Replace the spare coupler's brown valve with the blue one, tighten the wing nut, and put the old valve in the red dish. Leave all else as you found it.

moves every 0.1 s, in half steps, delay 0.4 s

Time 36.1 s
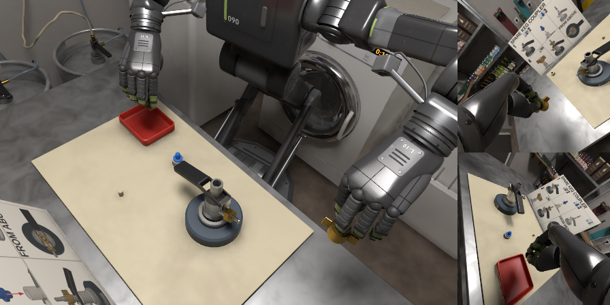C549 R468632396495599485500485401000t515537624i522554626m504549625r488546622l473549609e408590481 L551605313494599490581510557000t516461624i521452625m504444626r488453622l472451609e627583381

hold
hold
hold
R498512502
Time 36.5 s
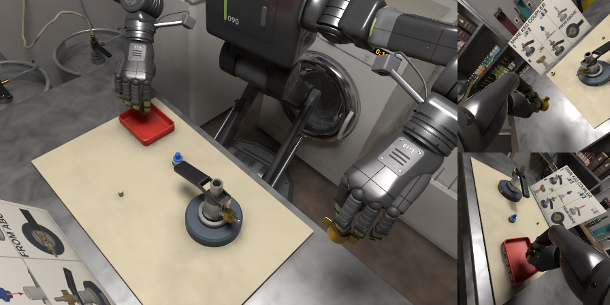C549 R464641402495599485500485401000t515537624i522554626m504549625r488546622l473549609e407594485 L551605313494599490581510557000t516461624i521452625m504444626r488453622l472451609e627583381

R498526500
R496530499
R496522499
R498512500
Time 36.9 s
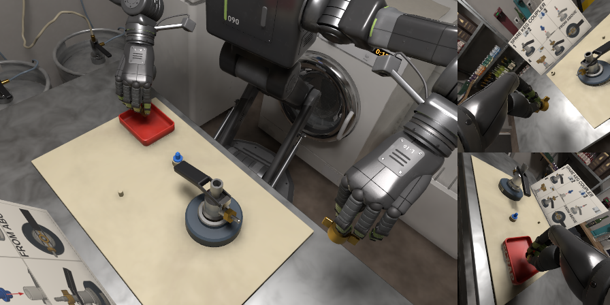C549 R464643402495599486500486401000t515537624i522554626m504549625r488546622l473549609e406595485 L551605313494599490581510558000t516461624i521452625m504444626r488453622l472451609e627583381

hold
hold
hold
R500500502t502506499i499494498m500499500
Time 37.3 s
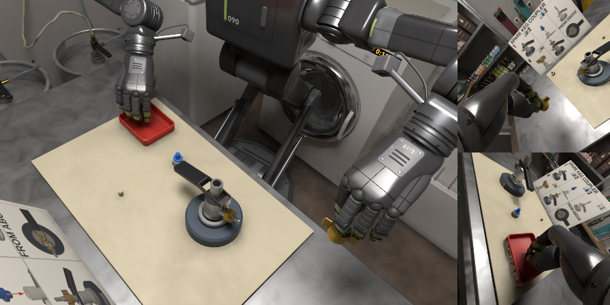C549 R464648401495599486500486401000t515537624i522554626m504549625r488546622l473549609e406598485 L551605313495599490581510558000t516461624i521452625m504444626r488453622l472451609e627583381

Rt499500500i500499500m500499500
Rt500499500i500501500m500501500r500501500l500501500
Rt500499500i500502500m500502500r500502500l500502500
Rt500498500i500505501m500503500r500503500l500503500
Rt500498500i500504500m500504500r500504500l500504500
Rt501492499i500509498m500511500r500512500l499510500
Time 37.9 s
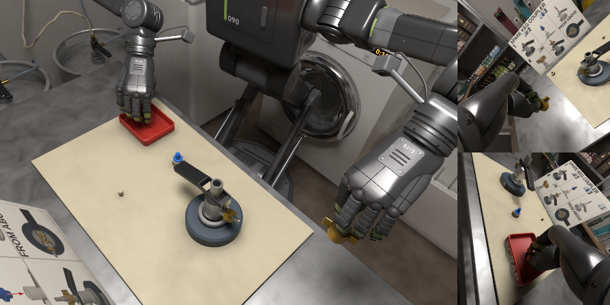C549 R464648401495599486500486401001t514536625i522555627m503549626r488546622l473549609e406599485 L551605313494599490581510558000t516461624i521452625m504444626r488453622l472451609e627583381

R498496502t501488500i499512498m501514499r500516500l500515500
R498482502t501485500i499518498m501515500r500518500l500521500
R502466500t500491500m500513500r500511500
R512452488500506500500t500497500r500510500l500510500
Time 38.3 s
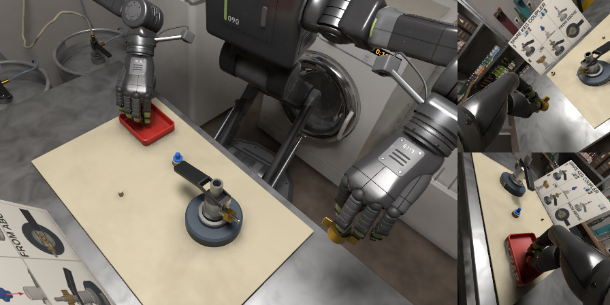C549 R464648401495599486500486401006t514533625i522555627m503553625r488550622l473552609e406599485 L551605313495599490581510558000t516461624i521452625m504444626r488453622l472451609e627583381

R526450470500514500500t500501500i500502500
R543468451500524500500
R558490439500530500500
R563500430500532500500
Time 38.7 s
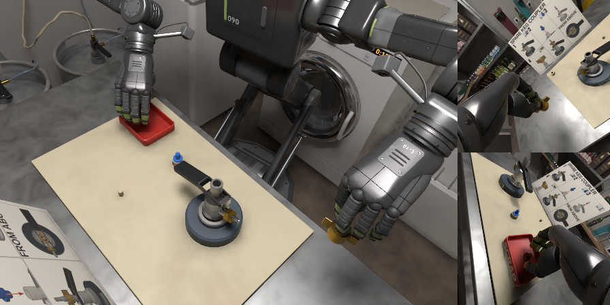C549 R464645401495599486500486401036t515519624i521572625m504569625r488568622l472573609e407597485 L551605313495599490581510558000t516461624i521452625m504444626r488453622l472451609e627583381

R557500431498534500500
R552502440498536500500
R541506451498534500500
R529506465498528500500
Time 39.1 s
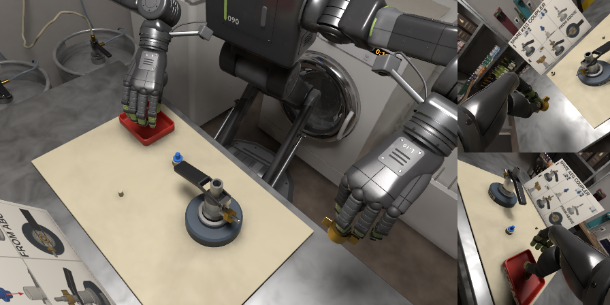C549 R474639389493599487482486403039t515520624i521574625m504573625r488574622l472576609e418592461 L551605313495599490581510558000t516461624i521452625m504444626r488453622l472451609e627583381

R519504477500522500500
R509502491500512500500
hold
hold
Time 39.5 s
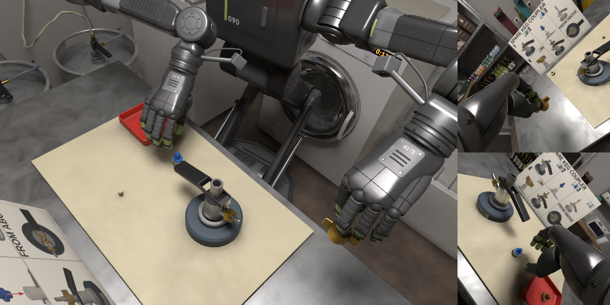C549 R483640377490599489460486409039t515520624i521574625m504573625r488574622l472576609e430592447 L551605313495599490581510558000t516461624i521452625m504444626r488453622l472451609e627583381

hold
hold
R500508502t500504500i500498500m500498500r500497500l500497500
R498520502t500506500i500495500m500495500r500494500l500495500
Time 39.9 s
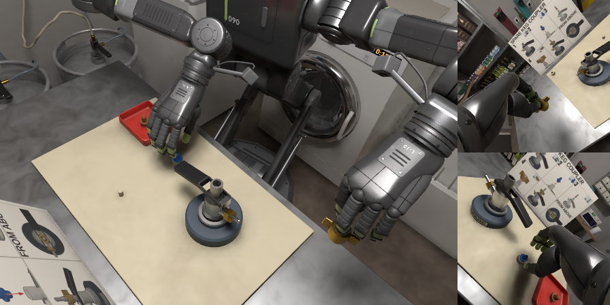C549 R486641374489599490451486414039t515520624i521574625m504573625r488574622l472576609e436592442 L551605313495599490581510558000t516461624i521452625m504444626r488453622l472451609e627583381

R498526502t500506500
R498524502t500505500i500495500m500495500r500494500l500495500
R500518502t500504500i500495500m500495500r500494500l500495500
R500512502t500504500i500495500m500495500r500494500l500495500
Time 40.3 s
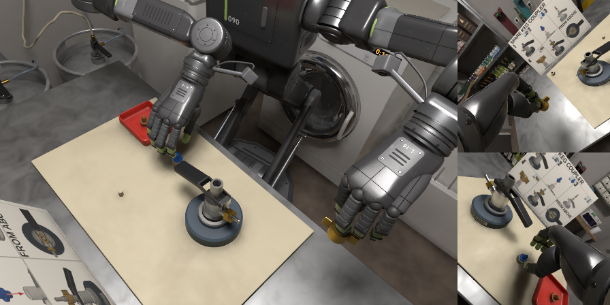C549 R486641374489599490451486414038t515521624i521574625m504573625r488574622l472576609e436592442 L551605313495599490581510557000t516461624i521452625m504444626r488453622l472451609e627583381

R500506502t500504500i500495500m500495500r500494500l500495500
Rt500504500i500495500m500495500r500494500l500494500
Rt500505500i500495500m500495500r500494500l500494500
Rt500505500i500495500m500495500r500494500l500494500
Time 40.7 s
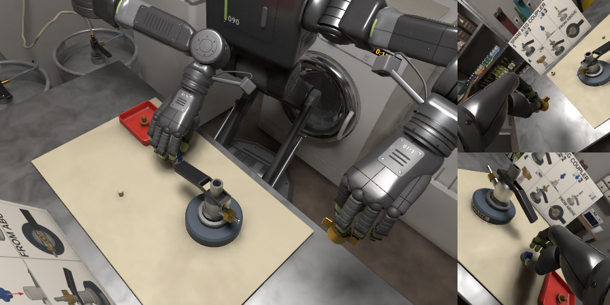C549 R486647374489599490451486414023t515528625i521566625m504565625r488565622l472568609e436596442 L551605313495599490581510558000t516461624i521452625m504444626r488453622l472451609e627583381

Rt500505500i500495500m500495500r500494500l501494500
Rt499505500i500495500m500495500r500494500l501494500
Rt499505500i500495500m500495500l500495500
Rt500500499m500495500
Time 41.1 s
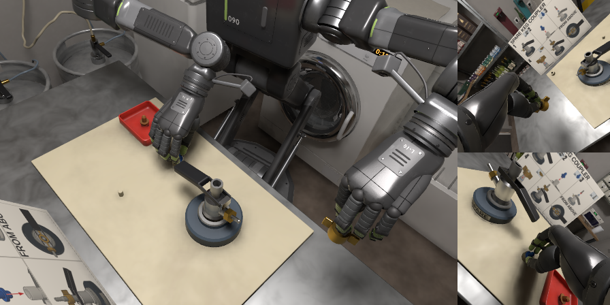C549 R486648373489599490451486414013t515532625i521561625m504560625r487558622l472562609e436596442 L551605313494599490581510558000t516461624i521452625m504444626r488453622l472451609e627583381

Rt501505498i500497499m501499499l500497500
R499496504t501510496i500496497m501499498
R499488504i500497498
R499476504r500499500
